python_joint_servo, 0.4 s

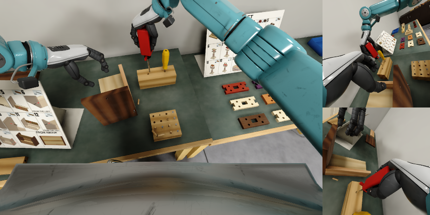R joints 78 1 -60 53 76 -70 -29, 574 59 1050, 0 0 -100, 30 95 0, 36, tips 15 21 124, 20 72 125, 4 73 125. L joints 33 69 -30 130 77 -52 14, 410 201 1065, 3 -28 -96, -78 60 -20, 47, tips 15 -16 124, 21 -78 126, 4 -78 125. Torso joints 372. Base. Head 0 62. Camera 112 0 1409, 47 0 -88, 0 -100 0
right.servo_j([1.366, 0.011, -1.042, 0.921, 1.323, -1.220, -0.511])
right.gripper.move(0.036)
right.move_thumb(0.015, 0.021, 0.124)
right.move_index(0.020, 0.072, 0.125)
right.move_middle(0.004, 0.073, 0.125)
left.servo_j([0.581, 1.205, -0.525, 2.263, 1.346, -0.902, 0.238])
left.gripper.move(0.047)
left.move_thumb(0.015, -0.016, 0.124)
left.move_index(0.021, -0.078, 0.126)
left.move_middle(0.004, -0.078, 0.125)
torso.move(0.372)
base.move(0.000, 0.000, 0.000)
head.move(-0.001, 1.081)

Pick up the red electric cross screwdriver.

right.servo_j([1.366, 0.014, -1.042, 0.928, 1.322, -1.221, -0.507])
right.gripper.move(0.021)
right.move_thumb(0.017, 0.056, 0.112)
right.move_index(0.020, 0.047, 0.117)
right.move_middle(0.005, 0.061, 0.121)
left.servo_j([0.601, 1.184, -0.527, 2.218, 1.336, -0.915, 0.238])
base.move(-0.020, 0.007, -0.033)
